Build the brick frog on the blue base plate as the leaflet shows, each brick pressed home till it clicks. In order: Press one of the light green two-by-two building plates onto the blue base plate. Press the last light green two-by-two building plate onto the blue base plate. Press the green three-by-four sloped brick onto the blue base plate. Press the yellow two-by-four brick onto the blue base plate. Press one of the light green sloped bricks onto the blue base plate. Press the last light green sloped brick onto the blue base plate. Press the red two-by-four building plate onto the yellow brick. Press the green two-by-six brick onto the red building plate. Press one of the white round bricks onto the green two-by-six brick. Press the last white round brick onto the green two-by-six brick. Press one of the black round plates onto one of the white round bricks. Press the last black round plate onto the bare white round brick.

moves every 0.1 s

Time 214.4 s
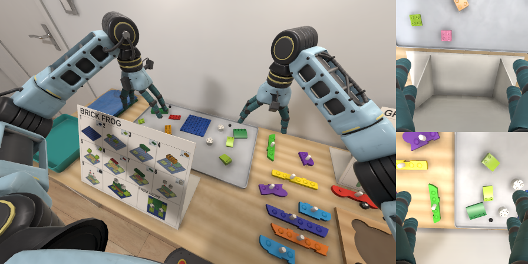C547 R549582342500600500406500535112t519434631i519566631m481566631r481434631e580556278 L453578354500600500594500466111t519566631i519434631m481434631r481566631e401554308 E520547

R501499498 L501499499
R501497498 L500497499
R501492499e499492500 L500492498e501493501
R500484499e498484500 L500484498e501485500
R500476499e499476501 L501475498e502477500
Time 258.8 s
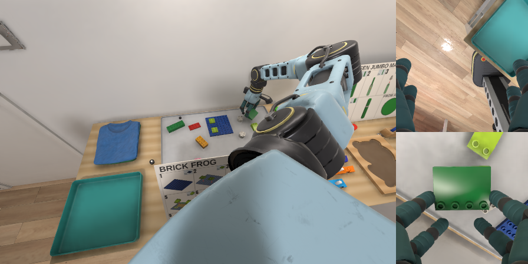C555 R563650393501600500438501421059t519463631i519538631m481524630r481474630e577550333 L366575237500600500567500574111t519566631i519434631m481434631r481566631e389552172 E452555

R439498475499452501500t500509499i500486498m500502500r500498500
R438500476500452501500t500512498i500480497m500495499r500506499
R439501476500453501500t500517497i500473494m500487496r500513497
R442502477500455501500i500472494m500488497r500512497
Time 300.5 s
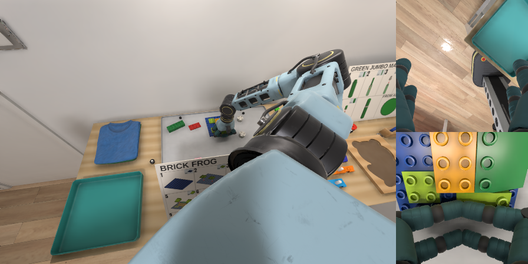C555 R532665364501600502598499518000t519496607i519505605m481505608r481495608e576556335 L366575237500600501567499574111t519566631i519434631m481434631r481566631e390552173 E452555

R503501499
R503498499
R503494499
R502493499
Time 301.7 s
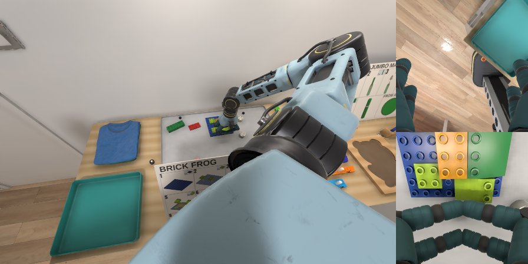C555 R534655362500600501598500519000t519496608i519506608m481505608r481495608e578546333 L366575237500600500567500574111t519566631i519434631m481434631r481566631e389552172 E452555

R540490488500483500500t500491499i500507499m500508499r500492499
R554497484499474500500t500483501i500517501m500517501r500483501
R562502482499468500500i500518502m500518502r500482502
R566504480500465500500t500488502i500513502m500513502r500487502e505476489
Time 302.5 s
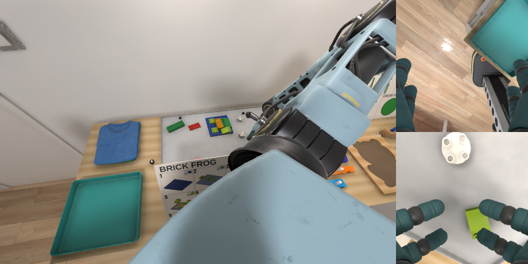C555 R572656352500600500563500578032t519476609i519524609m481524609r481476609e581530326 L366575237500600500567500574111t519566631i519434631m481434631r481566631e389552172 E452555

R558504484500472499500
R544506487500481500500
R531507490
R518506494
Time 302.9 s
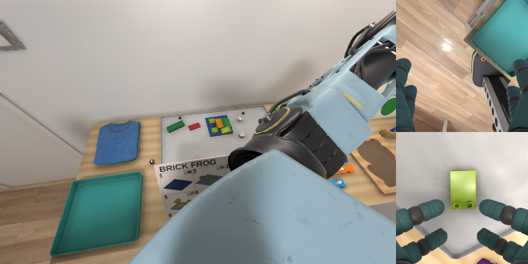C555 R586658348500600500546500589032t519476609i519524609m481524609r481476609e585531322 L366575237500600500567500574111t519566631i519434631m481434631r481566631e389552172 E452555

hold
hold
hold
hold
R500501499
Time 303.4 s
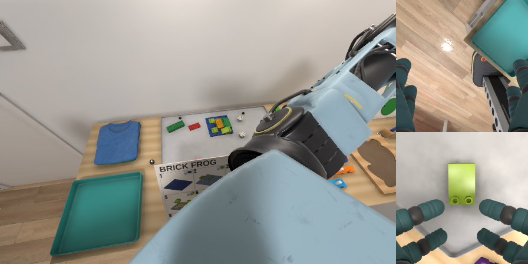C555 R588659348500600500545500589032t519476609i519524609m481524609r481476609e586532321 L366575237500600500567500574111t519566631i519434631m481434631r481566631e389552172 E452555

R500504499
R500509499
R500512499
R500513499
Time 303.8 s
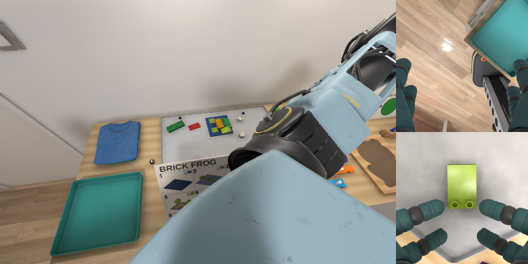C555 R587662348500600500545500589032t519476609i519524609m481524609r481476609e586534322 L366575237500600500567500574111t519566631i519434631m481434631r481566631e389552172 E452555

R500511499
R501508499
hold
hold
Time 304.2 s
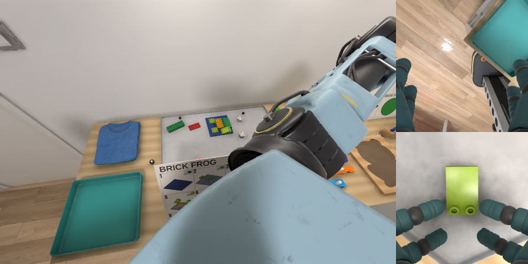C555 R588665347500600500545500589032t519476609i519524609m481524609r481476609e586536323 L366575237500600500567500574111t519566631i519434631m481434631r481566631e389552172 E452555

hold
Rt500505500i500495500m500495500r500505500
hold
Rt500505500i500495500m500495500r500505500
Rt500505500i500495500m500495500r500505500
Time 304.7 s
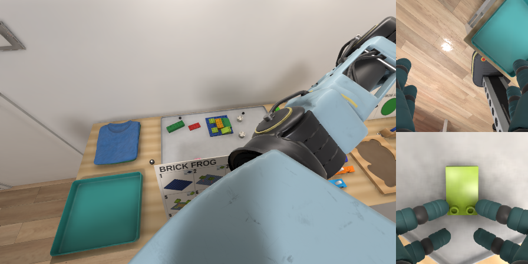C555 R588665347500600500545500589023t519481609i519520609m481520609r481480609e586536324 L366575237500600500567500574111t519566631i519434631m481434631r481566631e389552172 E452555

Rt500502499i500497499m500498499r500503499
Rt500503498i500495498m500496498r500504498
Rt500504498i500494497m500495497r500505497
R500499499
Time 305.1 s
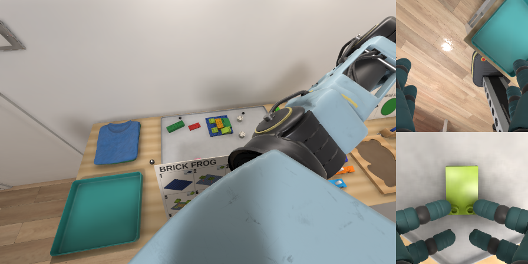C555 R588664348500600500545500589020t519482609i519518609m481514607r481486607e586536324 L366575237500600500567500574111t519566631i519434631m481434631r481566631e389552172 E452555

R500497499i500493496m500496498r500504498
R500491500t500505497i500492496m500497499r500503499
R499483501t500506497i500491496m500497499r500503499
R494475506500499500500t500507496i500490495m500497499r500503499
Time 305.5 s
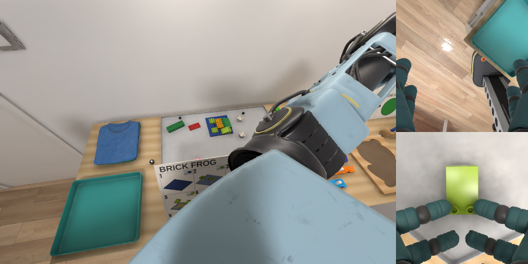C555 R587661348500600500545500589020t519483609i519519609m481511605r481489605e586534323 L366575237500600500567500574111t519566631i519434631m481434631r481566631e389552172 E452555

R486470513500496500500i500489494m500497499r500503499
R473474524500491500500t500506497i500490494m500499500r500501500
R461481534500485500500t500505497i500491495m500501501r500499501
R453489542500482500500t500504498i500493496m500503502r500497502
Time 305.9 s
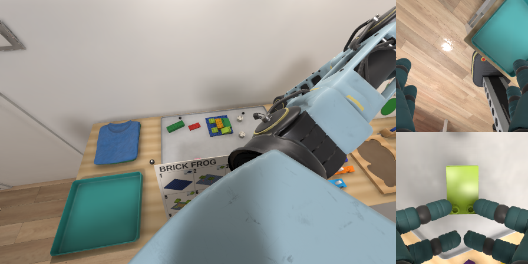C555 R578653356500600500535500594020t519483609i519519610m481510605r481491605e585529322 L366575237500600500567500574111t519566631i519434631m481434631r481566631e389552172 E452555

R450494545500480500500i500494497m500504502r500496502
R450495546500480500500t500503499r500496502
R450495545500480500500i500495497
R450496545501480500500i500494497
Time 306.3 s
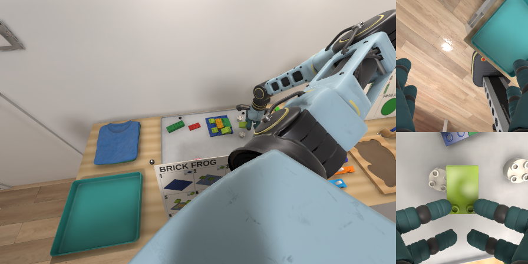C555 R562652371500600499513501599020t519483610i519519610m481513607r481487607e582536327 L366575237500600500567500574111t519566631i519434631m481434631r481566631e389552172 E452555

R449497545501479500500r500500499
R449498546501479500500
R450499546501480501500t500504498
R455501542501484501500i500494496
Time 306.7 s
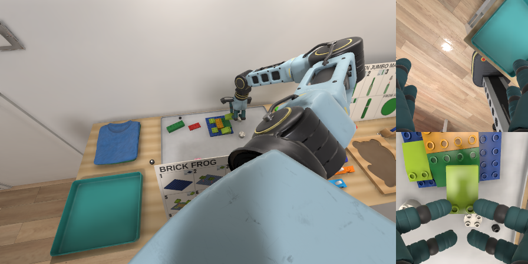C555 R545652386500600499490501599020t519483610i519519610m481513607r481487606e578548333 L366575237500600500567500574111t519566631i519434631m481434631r481566631e389552172 E452555

R462505535501489500500
R474510523501494500500
R486514512
R495512503m500499500r500501500
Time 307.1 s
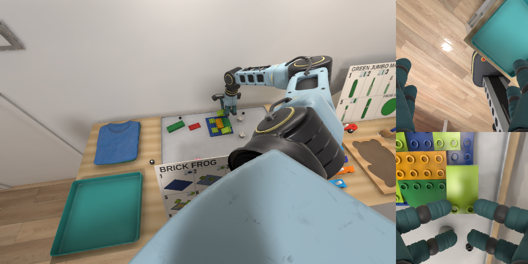C555 R537655394500600499483501598020t519483610i519519610m481513607r481487606e571560336 L366575237500600500567500574111t519566631i519434631m481434631r481566631e390552171 E452555

R499507500i500493496
hold
hold
hold
R501501499500499499500i500494497m500501500r500499501
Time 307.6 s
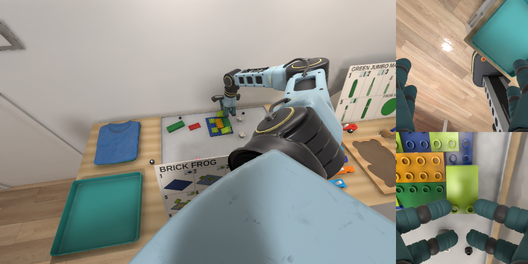C555 R537656394500600500483500598020t519483610i519518610m481512607r481488606e570561337 L366575237500600500567500574111t519566631i519434631m481434631r481566631e389552171 E452555

R502502499500499497500t500503498
R503505499
R503508499
R502509499
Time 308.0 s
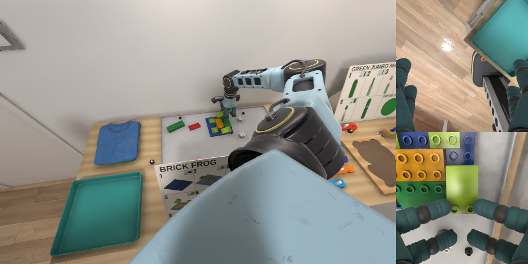C555 R538658394503600500482501598020t519482610i519518610m481513607r481487607e569562337 L366575237500600500567500574111t519566631i519434631m481434631r481566631e389552171 E452555

R501508499t500504498
R501507498i500494496
R501505498
R501504497
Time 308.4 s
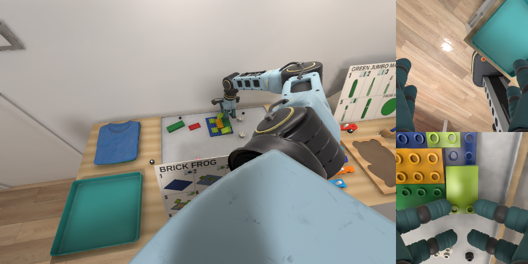C555 R538661394503600500482501598020t519483610i519518610m481513607r481487607e568564337 L366575237500600500567500574111t519566631i519434631m481434631r481566631e389552171 E452555

R501503498
hold
hold
hold
R500502499
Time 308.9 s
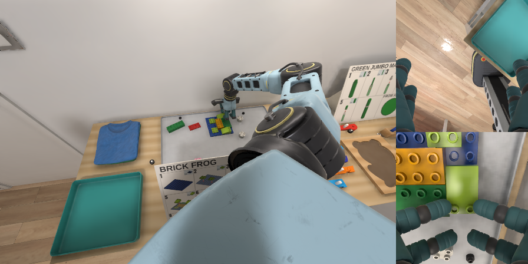C555 R538661394503600500482501598020t519483610i519518609m481513607r481487607e568564337 L366575237500600500567500574111t519566631i519434631m481434631r481566631e389552172 E452555

R500505499
R500507499
R500509499m500499500r500501500
Ri500493496r500501499
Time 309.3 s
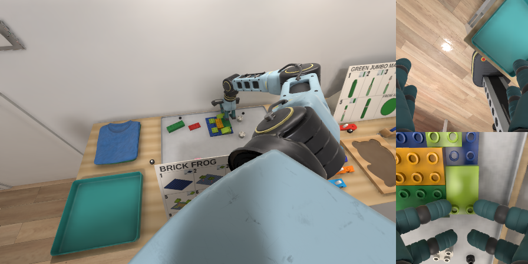C555 R538662395502600500482500598020t519483609i519519608m481513607r481487607e568565338 L366575237500600500567500574111t519566631i519434631m481434631r481566631e389552172 E452555

R500507499t500505498i500492497m500498499r500502499
R500504499i500491496r500502498
R500501499t500506498m500498498
R500499499m500498499
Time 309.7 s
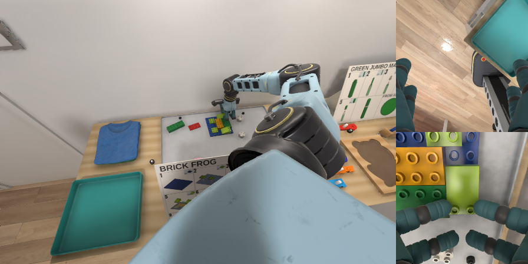C555 R538662394502600500482500598020t519483609i519519608m481511606r481489606e568565338 L366575237500600500567500574111t519566631i519434631m481434631r481566631e389552172 E452555

R500498499t500504498i500493497r500501500
Rt500501499i500498499m500500501r500500501
R499498499t500499500i500501500m500502501r500498501
Rt500497500i500504500m500505501r500496501
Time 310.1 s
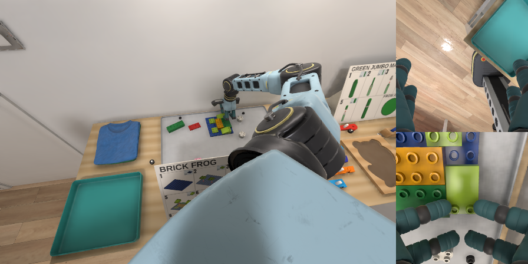C555 R538662394502600500482501598020t519482609i519519609m481511606r481489606e568565337 L366575237500600500567500574111t519566631i519434631m481434631r481566631e389552171 E452555

R500498499t500494499i500505500m500507500r500494500
Rt500494500m500511502r500490502
Rm500509502r500491502
Rm500507502r500493502
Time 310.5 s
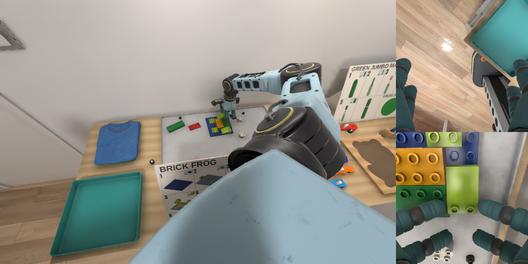C555 R538662394503600500482501598031t519476609i519523609m481520608r481480608e568565337 L366575237500600500567500574111t519566631i519434631m481434631r481566631e389552171 E452555

hold
Rm500502501
Rr500498501
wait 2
R500497499
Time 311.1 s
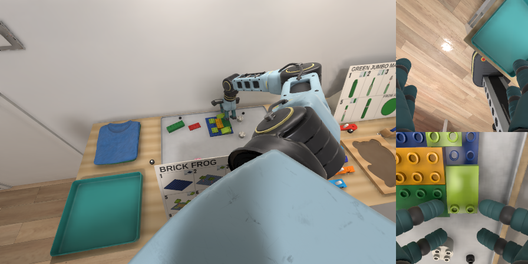C555 R538662394503600500482501598032t519476609i519524609m481524609r481476609e568565337 L366575237500600500567500574111t519566631i519434631m481434631r481566631e389552171 E452555

R500494499
R500491499
R500489499
R497491499500496500500
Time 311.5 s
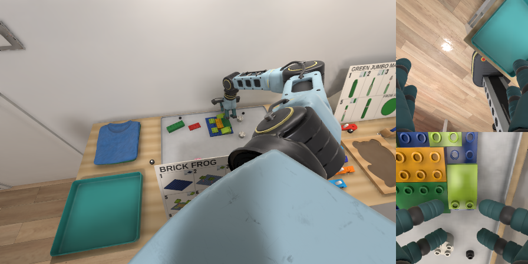C555 R538659394503600500482500598032t519476609i519524609m481524609r481476609e569563337 L366575237500600500567500574111t519566631i519434631m481434631r481566631e389552171 E452555

R493493498500491500500t500505500i500495500m500495500r500505500
R492496500500481500500
R492497502500472501500t500505500m500495500r500505500
R493498503500463501500t500505500i500495500m500495500r500505500
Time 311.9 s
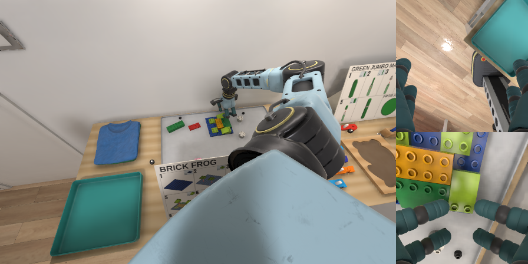C555 R535658394502600500461500592022t519481609i519519609m481519609r481481609e569563337 L366575237500600500567500574111t519566631i519434631m481434631r481566631e389552172 E452555

R493499504500458501500t500505500i500495500m500495500r500505500
R492499504500455501500t500505500i500495500m500495500r500505500
R491499504500454501500t500505500i500495500m500495500r500505500
R490499503499453500500t500505500i500495500m500495500r500505500
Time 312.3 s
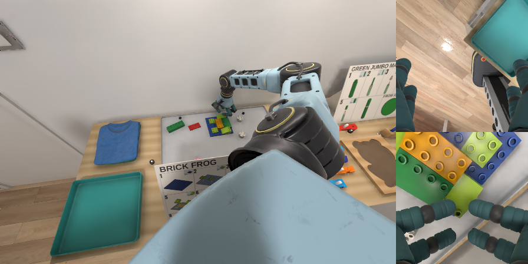C555 R532658396501600501421500561010t519488609i519513609m481513609r481486609e567564338 L366575237500600500567500574111t519566631i519434631m481434631r481566631e389552171 E452555

R490499503499453500500t500505500i500495500m500495500r500505500
R490499502499453500500t500505500i500495500m500495500r500505500
R490499501500455500500t500505500i500495500m500495500r500505500e493502503
R491499500500459500500t500505500i500495500m500495500r500505500
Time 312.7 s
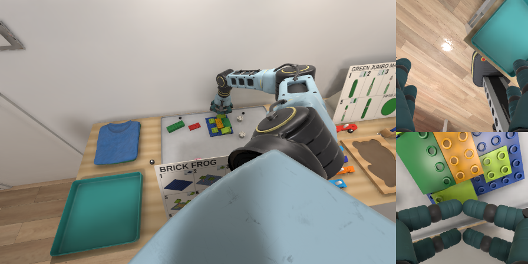C555 R529658396500600500401500514000t519494609i519508609m481507609r481492609e565566338 L366575237500600500567500574111t519566631i519434631m481434631r481566631e389552171 E452555

R492498499500464500500t500501500i500499500m500499500r500501500
R492498498500473500500t500503498i500495497m500495497r500505497
R492499498500482500500t500507494i500489492m500490492r500510492
R494503498500490500500t500510491i500485487m500485487r500515487
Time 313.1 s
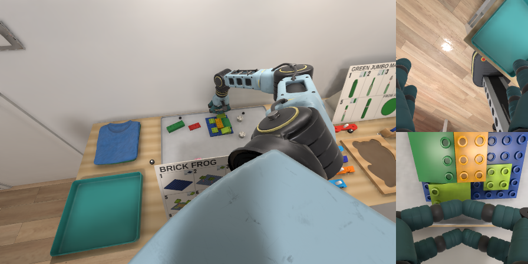C555 R526658396500600500401501484000t519495609i519506608m481505608r481494608e564566339 L366575237500600500567500574111t519566631i519434631m481434631r481566631e389552171 E452555

R496507499t500510491i500485487r500515487
R499510499
R500511499t500509493i500486488
R500511499
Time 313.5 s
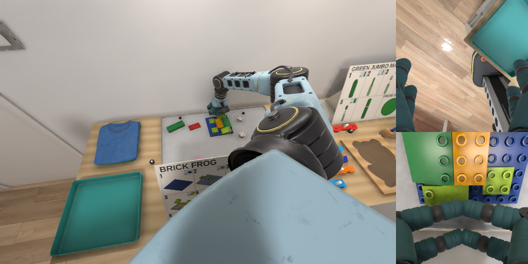C555 R525661396500600500402500481000t519496608i519505608m481505608r481495608e562568339 L366575237500600500567500574111t519566631i519434631m481434631r481566631e389552171 E452555

R500511499
R500511499
R501512499
R500512498
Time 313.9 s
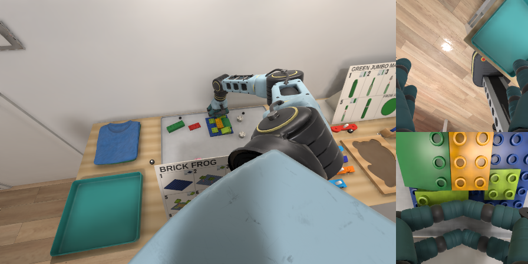C555 R525664396500600500402500482000t519496607i519505608m481505608r481495608e560571339 L366575237500600500567500574111t519566631i519434631m481434631r481566631e390552172 E452555

R501512499t500509493
R501511499
hold
R502508499500500501500
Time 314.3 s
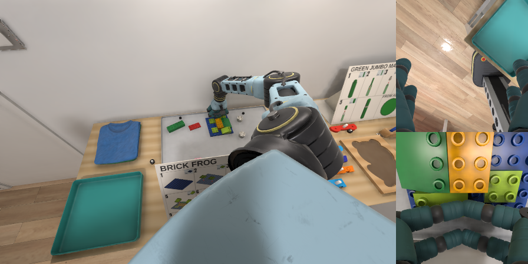C555 R525665397501600500402501482000t519496606i519505608m481505608r481495608e559572340 L366575237500600500567499574111t519566631i519434631m481434631r481566631e390552173 E452555

hold
Rt500508495
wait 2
R502504499
R502501499
R502497500
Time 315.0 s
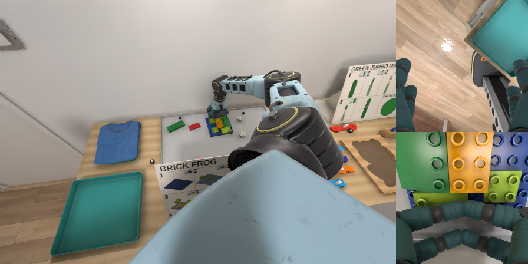C555 R525665396501600500402501481000t519496606i519505608m481505608r481495608e559572340 L366575237500600500567500574111t519566631i519434631m481434631r481566631e390552172 E452555

R502494500
R502492500t500509494
R501491499
R501490499
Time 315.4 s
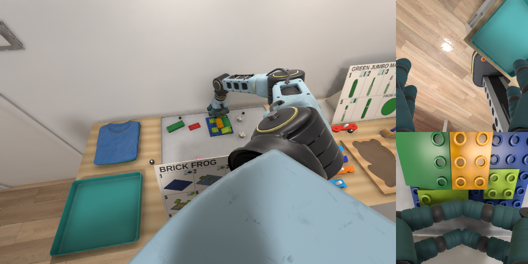C555 R525663396500600500402500482000t519496608i519505608m481505608r481495608e561570339 L366575237500600500567500574111t519566631i519434631m481434631r481566631e389552171 E452555

R500489499
R500486499
R500483499
R497481496500501500500
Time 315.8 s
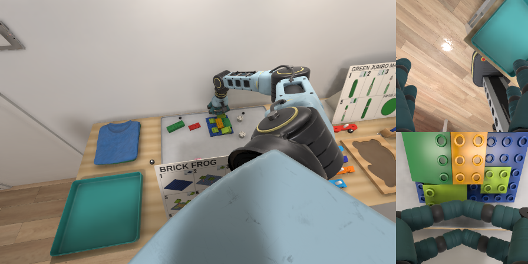C555 R525659396500600500402500482000t519496608i519505608m481505608r481495608e563568339 L366575237500600500567500574111t519566631i519434631m481434631r481566631e389552171 E452555

R493480493500504500500r500513488
R484484488500514500500t500502496i500493493m500494493r500506493
R475490484500526500500t500491500i500507499m500508499r500492499
R468496481500538500500t500483501i500515501m500517501r500483501
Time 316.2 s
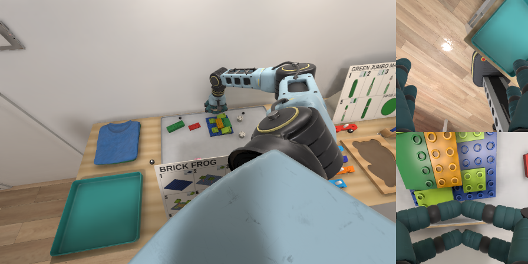C555 R520654393500600500400500499001t519491607i519508607m481508607r481492607e564565339 L366575237500600500567500574111t519566631i519434631m481434631r481566631e389552172 E452555

R464500479500546500500i500515502m500517502r500482502
R462503478500550501500t500489502i500514502m500513502
R461504477500551501500e486508504
R462505476500551501500t500497500
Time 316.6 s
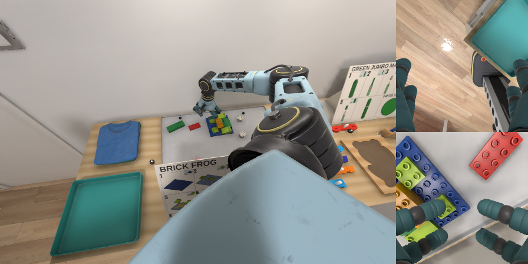C555 R508655386500600500414500552031t519477610i519523609m481523609r481476609e562568340 L366575237500600500567500574111t519566631i519434631m481434631r481566631e390552171 E452555

R463505477500550500500
R465505478500546500500
R468505481500540500500
R475509485500528501500
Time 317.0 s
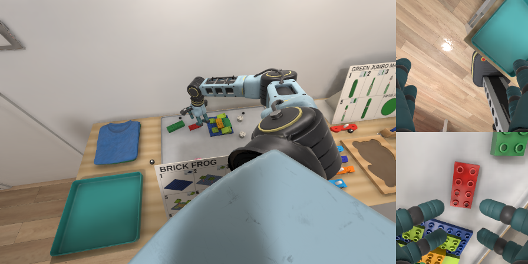C555 R497657380501600500450500587033t519476609i519524609m481524609r481475609e556571340 L366575237500600500567500574111t519566631i519434631m481434631r481566631e390552172 E452555

R483512489500517501500
R492511494
hold
hold
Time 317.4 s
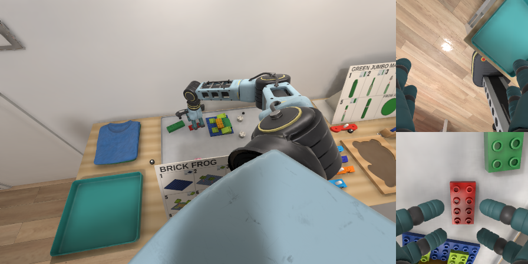C555 R493660378500600500459500591033t519476609i519524609m481524609r481475609e554574340 L366575237500600500567500574111t519566631i519434631m481434631r481566631e390552171 E452555

hold
hold
R501506500
R501512500
R501516500
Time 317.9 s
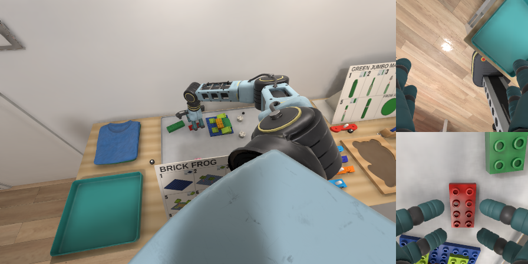C555 R493663378500600500459500591033t519476609i519524609m481524609r481475609e553575340 L366575237500600500567500574111t519566631i519434631m481434631r481566631e390552171 E452555

R501516500
R501514499
R501511499
R501507499
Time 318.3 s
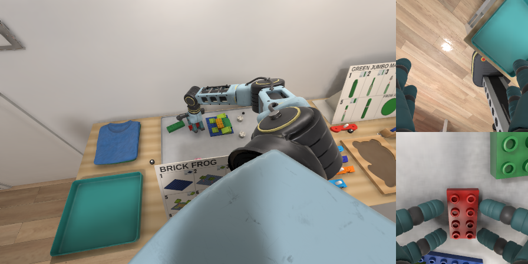C555 R494667378500600500459500591033t519476609i519524609m481524609r481475609e551577340 L366575237500600500567500574111t519566631i519434631m481434631r481566631e390552171 E452555

Rt500505500i500495500m500495500r500505500
hold
Rt500505500i500495500m500495500r500505500
Rt500505500i500495500m500495500r500505500
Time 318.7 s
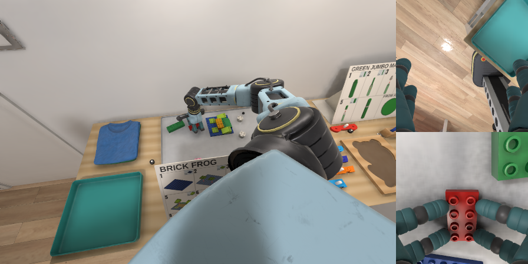C555 R494668378500600500459500591024t519481609i519520609m481520609r481480610e551578340 L366575237500600500567500574111t519566631i519434631m481434631r481566631e390552172 E452555

Rt500502499i500496498m500496498r500504498
Ri500496497m500496497r500504497
Rt500503498i500495497m500495497r500505497
R500500499
R500497499i500495498m500494498r500506498
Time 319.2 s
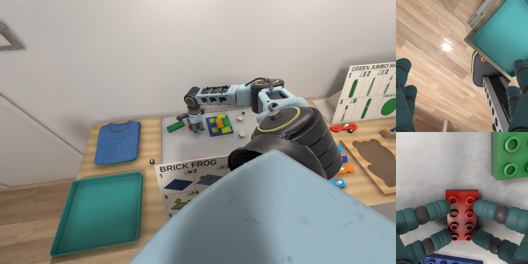C555 R494668378500600500459500591020t519482609i519518608m481518609r481482608e551578340 L366575237500600500567500574111t519566631i519434631m481434631r481566631e390552172 E452555

R500491499t500504498i500494497m500494497r500507497
R501484499500499500500t500505498i500493497m500493497
R507475500500494500500t500505497i500492496m500492495r500508496
R515470500500487500500
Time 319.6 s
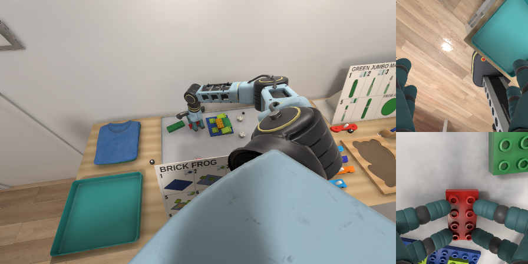C555 R494662378500600500456500590020t519482609i519518609m481518609r481482609e553576340 L366575237500600500567500574111t519566631i519434631m481434631r481566631e390552171 E452555

R523472500500475500500t500506497i500491495m500490494r500509495
R529479500500464500500t500506496i500490494
R533486500499456500500t500507496m500489493r500510494
R535490501499453500500
